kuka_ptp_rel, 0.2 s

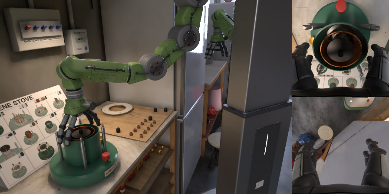R joints 14 -20 88 50 108 162 3, 466 -294 318, 0 0 -100, 0 100 0, 126, tips 18 -74 147, 18 74 147, -18 74 147, -18 -74 147. L joints 86 11 30 60 136 126 -1, 119 673 151, 0 0 -100, -62 78 0, 126, tips 19 84 141, 18 -85 140, -18 -84 140, -18 84 141. Torso joints 843. Base. Camera -659 726 542, 87 -37 -33, -41 -91 -4

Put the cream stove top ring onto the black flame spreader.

L: PTP_REL {A1 -0.03, A2 -0.85, A3 3.10, A4 0.47, A5 -2.91, A6 4.54, A7 -2.88}
